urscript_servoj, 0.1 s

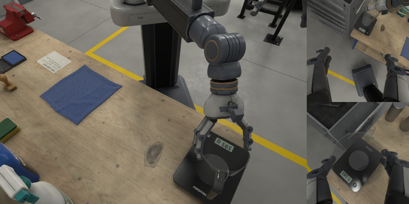R joints -12 93 254 -9 -59 106, 849 -37 153, 57 -2 -82, -4 -100 0, 110, tips 0 -63 146, 12 64 147, -12 63 147. L joints 14 117 50 24 -93 64, 569 200 329, 45 -30 -84, -34 -93 15, 126, tips 0 75 145, 12 -74 147, -12 -74 147. Torso joints 715. Camera 1034 -234 615, -62 8 -78, 16 99 -3
servoj([-0.2047, 1.6159, 0.254, -0.1557, -1.0271, 1.8522]) # right
rq_move(33) # right
set_thumb([0.000, -0.063, 0.146]) # right
set_index([0.012, 0.064, 0.147]) # right
set_middle([-0.012, 0.063, 0.147]) # right
servoj([0.2492, 2.0350, 0.050, 0.4188, -1.6228, 1.1245]) # left
rq_move(0) # left
set_thumb([0.000, 0.075, 0.145]) # left
set_index([0.012, -0.074, 0.147]) # left
set_middle([-0.012, -0.074, 0.147]) # left
set_torso([0.715])

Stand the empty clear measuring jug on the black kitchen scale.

servoj([-0.2040, 1.6151, 0.253, -0.1540, -1.0272, 1.8512]) # right
rq_move(63) # right
set_thumb([0.000, -0.030, 0.148]) # right
set_index([0.012, 0.035, 0.149]) # right
set_middle([-0.012, 0.036, 0.149]) # right
